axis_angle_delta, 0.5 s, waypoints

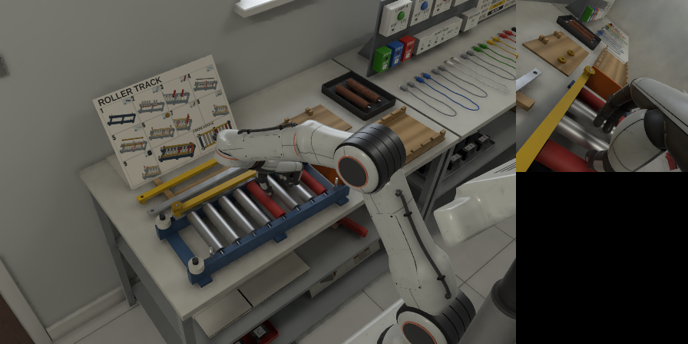R 641 -71 88, -2 -12 -99, -1 -99 12, 41, tips 22 33 177, 33 95 177, 9 95 178, -15 60 79, -31 59 72. Base. Camera -122 564 1106, 58 -42 -70, -59 -81 0

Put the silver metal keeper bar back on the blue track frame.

position: 0.2 0.1 0.4; rotation: -0.07 0.23 0.97 1.0; gripper: 3.4; thumb: -0.1 0.6 0.0; index: 0.0 -0.1 0.1; middle: 0.0 -0.2 0.1; ring: 0.0 -0.3 1.5; little: 0.1 -0.4 1.2
base: 0.0 0.0 0.0
